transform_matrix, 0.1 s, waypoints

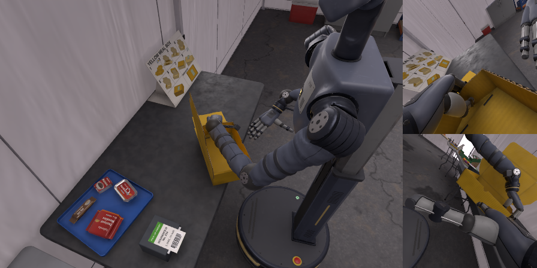R 204 -218 763, 13 18 -97, 59 78 22, 96, tips 123 4 34, 26 143 97, 5 153 102, -18 145 97, -38 123 85. L 442 -171 794, 3 -21 -98, -16 97 -21, 0, tips 16 -48 120, 24 -61 127, 4 -59 130, -11 -58 122, -26 -56 109. Base. Camera 272 733 1759, 19 -65 -73, -97 -25 -3
right matrix: -0.800 0.586 0.128 0.204 0.600 0.779 0.184 -0.218 0.008 0.224 -0.974 0.763; gripper: 0.096; thumb: 0.123 0.004 0.034; index: 0.026 0.143 0.097; middle: 0.005 0.153 0.102; ring: -0.018 0.145 0.097; little: -0.038 0.123 0.085
left matrix: -0.987 -0.155 0.033 0.442 -0.159 0.965 -0.207 -0.171 0.000 -0.210 -0.978 0.794; gripper: 0.000; thumb: 0.016 -0.048 0.120; index: 0.024 -0.061 0.127; middle: 0.004 -0.059 0.130; ring: -0.011 -0.058 0.122; little: -0.026 -0.056 0.109
base: 0.000 0.000 0.000

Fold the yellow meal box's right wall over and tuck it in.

right matrix: -0.794 0.594 0.130 0.223 0.608 0.772 0.185 -0.186 0.010 0.226 -0.974 0.758; index: 0.026 0.144 0.096; middle: 0.004 0.152 0.103
left matrix: -0.987 -0.156 0.033 0.442 -0.159 0.966 -0.205 -0.171 0.000 -0.207 -0.978 0.793; thumb: 0.016 -0.059 0.115; index: 0.023 -0.056 0.125; middle: 0.005 -0.050 0.126; ring: -0.011 -0.057 0.122; little: -0.027 -0.057 0.109
